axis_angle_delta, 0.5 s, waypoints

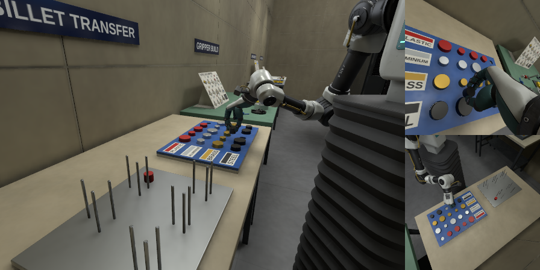R 339 -392 80, 0 0 -100, 48 -88 0, 20, tips 15 29 124, 25 63 126, 7 64 125, -10 43 56, -22 42 50. Base. Camera 613 395 339, -17 -93 -34, -99 17 3

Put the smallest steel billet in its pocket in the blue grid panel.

position: -7.3 -5.4 -3.0; rotation: 0.02 0.00 -1.00 11.0; gripper: 0.4; thumb: 0.4 2.1 -0.7; index: -0.3 -1.5 -0.5; middle: -0.1 -0.9 -0.4; ring: 0.0 0.0 0.0; little: 0.0 0.0 0.1
base: 0.0 0.0 0.0
